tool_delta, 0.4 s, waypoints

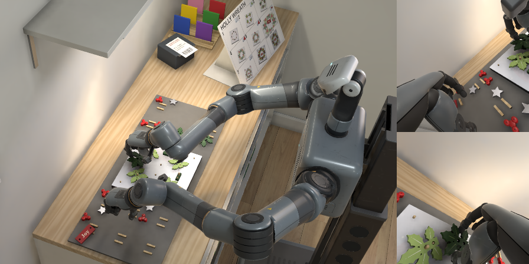R -102 1424 1188, 3 99 10, -82 -4 57, 22, tips 16 19 124, 26 70 125, 6 45 64, -14 43 57. L -133 1389 937, 0 100 0, 89 0 -45, 33, tips 17 -13 123, 27 -80 125, 6 -44 75, -13 -40 67. Base. Camera 1486, 5 73 68, 100 -7 0

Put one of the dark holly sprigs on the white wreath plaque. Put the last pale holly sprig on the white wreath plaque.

R497500495503511486485t502506499i499493499m500500500r500500500 L500500500500500500499t500500500i500500499m500500501r500500501 B500500500
